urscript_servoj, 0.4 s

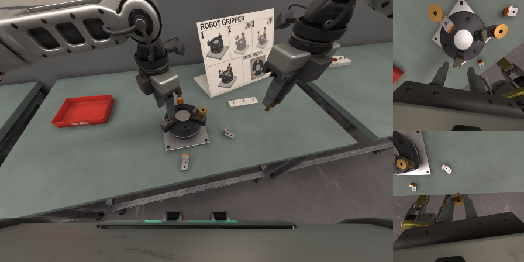R joints 98 52 -79 120 -77 102 -134, 361 -189 1072, 0 0 -100, 39 -92 0, 24. L joints 93 33 -85 111 -86 95 -150, 389 91 1015, 0 0 -100, -74 -67 0, 45. Torso joints 430. Base. Head 0 55. Camera 112 0 1292, 57 0 -82, 0 -100 0
servoj([1.7139, 0.9117, -1.3838, 2.0930, -1.3363, 1.7836, -2.3311]) # right
rq_move(200) # right
servoj([1.6183, 0.5728, -1.4913, 1.9298, -1.4924, 1.6581, -2.6197]) # left
rq_move(151) # left
set_torso([0.430])
set_base([0.000, 0.000, 0.0000])
set_head([0.0007, 0.9614])

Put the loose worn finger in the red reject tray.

rq_move(213) # right
servoj([1.5859, 0.5709, -1.5132, 1.9286, -1.5321, 1.6314, -2.6183]) # left
rq_move(160) # left
set_base([0.000, 0.000, 0.0001])
